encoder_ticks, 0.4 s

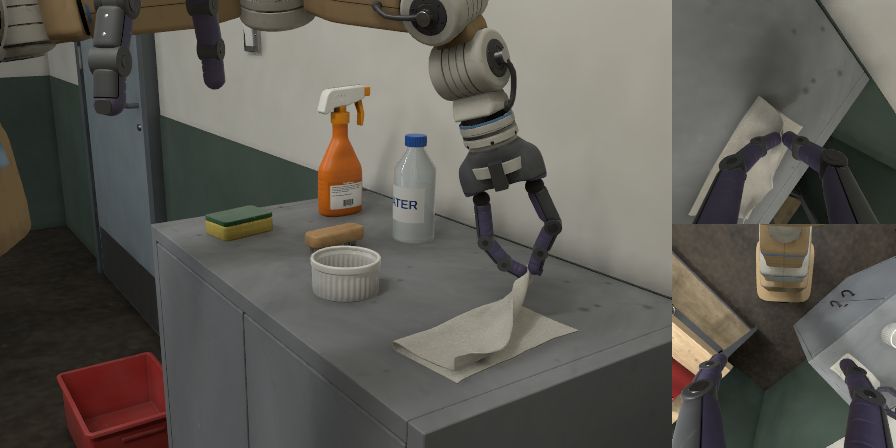R joints 158 -18 -137 77 -12 74 124, 346 13 307, 0 0 -100, 0 100 0, 126, tips 0 -74 146, 0 74 147. L joints 100 27 -115 50 -63 8 -67, 596 381 71, 33 6 -94, 94 -6 32, 0, tips 0 6 147, 0 -11 148. Torso joints 537. Camera 561 -423 349, -22 93 -28, 97 23 0
3842,1841,490,2923,1907,2887,3459,126,0,-74,146,0,74,147,3189,2359,743,2611,1329,2144,1287,0,0,6,147,0,-11,148,537

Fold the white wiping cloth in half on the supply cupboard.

3841,1841,490,2922,1907,2887,3459,126,0,-74,146,0,74,147,3167,2359,749,2616,1363,2116,1300,1,0,0,145,0,-1,144,537
